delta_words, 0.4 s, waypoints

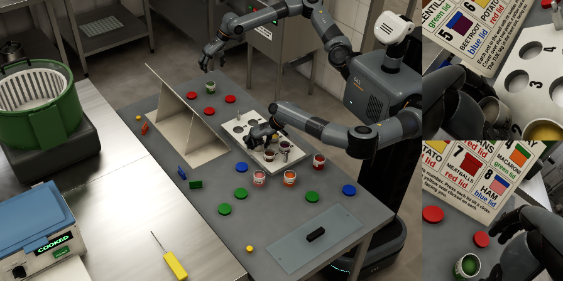R -26 1205 1785, 0 100 0, -90 0 -43, 70, tips 17 3 124, 28 90 124, 6 90 125, -13 40 67. L 156 1305 1359, -1 100 1, 100 1 -4, 39, tips 17 -19 123, 26 -74 125, 6 -74 124, -14 -43 56. Base. Camera 1349, -2 68 73, 100 3 0

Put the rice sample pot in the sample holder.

Rt500500500i500500500m500500500r500500501 L right 0 open 7t500503500i500496500m500496500r500500500 B500500500
